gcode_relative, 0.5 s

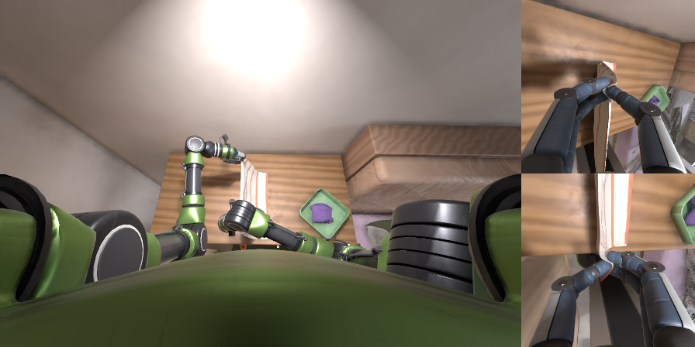R 205 80 1001, 6 -21 -98, 10 -97 22, 0, tips 0 -5 142, 12 7 144, -12 7 144. L 512 97 1005, 18 -43 -88, -3 -90 44, 0, tips 0 5 144, 12 -7 146, -12 -6 146. Base. Head 0 66. Camera 92 1 1789, 41 0 -91, 0 -100 0

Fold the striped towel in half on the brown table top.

T1 G91 G1 X-2.3 Y15.3 Z-14.9 A3.1 B0.3 C0.5 S0.0
T2 G91 G1 X0.4 Y11.5 Z-15.0 A-0.5 B0.1 C-0.5 S0.0
